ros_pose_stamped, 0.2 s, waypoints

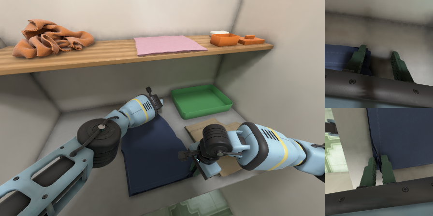R 364 -142 822, -5 13 -99, 94 33 0, 12. L 784 29 822, 74 6 -67, 8 -100 0, 50. Base. Head -3 42. Camera 195 -4 1322, 74 -4 -67, -5 -100 0
right_pose: {position: {x: 0.3644, y: -0.1415, z: 0.8218}, orientation: {x: -0.576, y: -0.815, z: -0.040, w: 0.059}}
right_gripper: {position: 0.0123}
left_pose: {position: {x: 0.7843, y: 0.0285, z: 0.8216}, orientation: {x: -0.913, y: -0.036, z: -0.406, w: 0.018}}
left_gripper: {position: 0.0500}
base: {forward: 0.0000, left: 0.0000, turn_left: 0.000}
head: {pan: -0.051, tilt: 0.734}

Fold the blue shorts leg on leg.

right_pose: {position: {x: 0.3583, y: -0.1432, z: 0.8208}, orientation: {x: -0.576, y: -0.815, z: -0.040, w: 0.060}}
right_gripper: {position: 0.0237}
left_pose: {position: {x: 0.7833, y: 0.0286, z: 0.8246}, orientation: {x: -0.913, y: -0.037, z: -0.405, w: 0.016}}
left_gripper: {position: 0.0498}
base: {forward: -0.0001, left: -0.0001, turn_left: 0.000}
head: {pan: -0.053, tilt: 0.734}
